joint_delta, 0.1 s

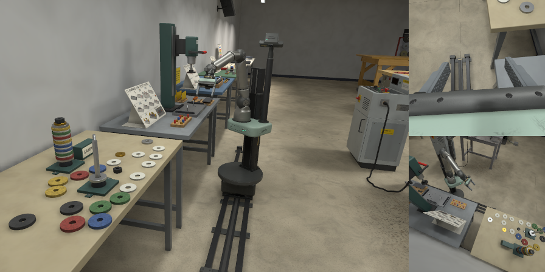R joints 26 6 32 104 36 32 125, 600 121 241, 61 42 -67, 57 -82 0, 92. Torso joints 351. Base. Camera 1886 1497 601, -65 -69 -33, -74 68 3

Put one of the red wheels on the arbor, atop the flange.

R499502500499498499501500 B501502500
